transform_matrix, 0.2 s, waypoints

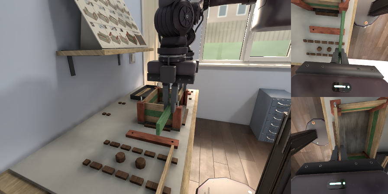R 367 115 151, 0 0 -100, 100 8 0, 7. L 346 375 171, 0 0 -100, -100 -8 0, 7. Camera 251 702 323, 43 -83 -34, -89 -45 -3
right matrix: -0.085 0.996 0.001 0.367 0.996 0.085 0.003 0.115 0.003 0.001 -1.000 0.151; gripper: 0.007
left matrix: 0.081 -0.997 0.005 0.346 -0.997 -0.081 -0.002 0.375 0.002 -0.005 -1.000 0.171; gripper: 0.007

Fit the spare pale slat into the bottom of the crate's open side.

right matrix: -0.086 0.996 0.002 0.367 0.996 0.086 0.003 0.115 0.003 0.003 -1.000 0.145; gripper: 0.000
left matrix: 0.081 -0.997 0.005 0.346 -0.997 -0.081 -0.002 0.376 0.002 -0.005 -1.000 0.171; gripper: 0.000
